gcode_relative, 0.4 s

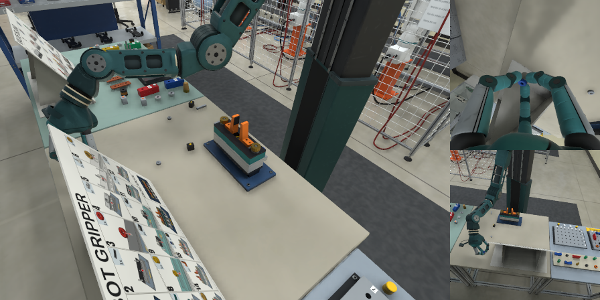R 597 198 98, 4 37 -93, -90 -38 -19, 12, tips 0 -16 152, 9 5 151, -15 9 152. Base. Camera 330 658 551, -13 -72 -68, -99 15 4

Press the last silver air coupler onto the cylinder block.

G91 G1 X-0.4 Y-0.4 Z45.3 A0.0 B0.0 C0.0 S0.0
M100 (thumb) 0.0 2.4 -1.3
M100 (index) -2.5 -1.3 -1.8
M100 (middle) 3.3 -1.6 -2.1
